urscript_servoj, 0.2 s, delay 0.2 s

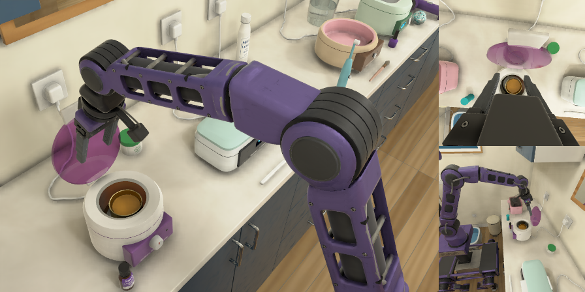R joints -2 20 5 85 -4 56 7, 605 53 1101, 34 1 -94, 2 -100 0, 54. Torso joints 79. Camera 61 373 1719, 42 -56 -71, -76 -64 6
servoj([-0.0376, 0.3529, 0.0849, 1.4773, -0.0747, 0.9697, 0.1190])
rq_move(83)
set_torso([0.079])

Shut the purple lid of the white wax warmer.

servoj([-0.0246, 0.2798, 0.0740, 1.5309, -0.0911, 0.7377, 0.1135])
rq_move(1)
